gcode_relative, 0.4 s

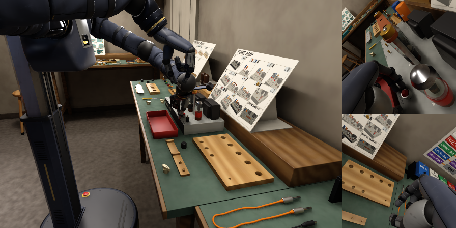R 458 -330 313, 0 0 -100, 100 0 0, 6, tips 15 32 124, 15 62 125, 6 43 74, -10 40 66, -21 39 60. L 506 0 67, -3 10 -99, 10 -99 -11, 26, tips 0 -27 122, 24 -68 125, 7 -68 125, -10 -40 66, -21 -39 60. Base. Camera 402 -915 450, 5 92 -38, 100 -6 0

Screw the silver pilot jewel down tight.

T1 G91 G1 X0.0 Y0.0 Z0.0 A0.0 B0.0 C0.0 S6.2
T2 G91 G1 X-0.2 Y-0.4 Z0.9 A-0.1 B0.1 C1.8 S2.5
T2 M100 (thumb) -3.2 0.0 0.3
T2 M100 (index) 0.0 3.8 0.0
T2 M100 (middle) 0.0 5.5 0.0
